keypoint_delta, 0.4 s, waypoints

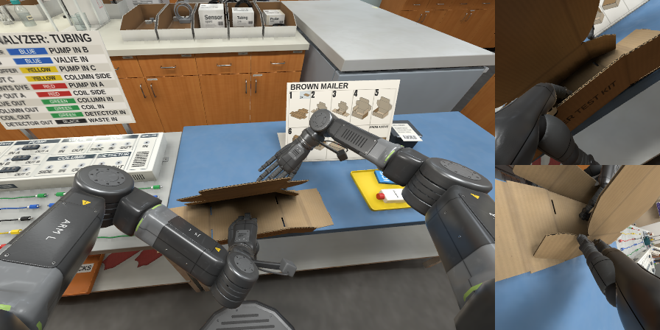R 125 548 461, -19 94 28, -72 6 -69, 28, tips 56 104 73, 21 142 97, 5 153 102, -18 145 98, -39 120 89. L 17 586 235, 14 97 19, 1 19 -98, 96, tips 15 12 123, 21 -106 124, 4 -106 125, -12 -107 122, -28 -103 103. Base. Head -3 46. Camera 1398, 0 74 67, 100 0 0

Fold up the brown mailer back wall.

R499508494506498507501501499t500499502i517504495m500500500r500500500l499503497 L498509507501495486502508488t500500501i500500500m499499502r500500500l500499499 E499500
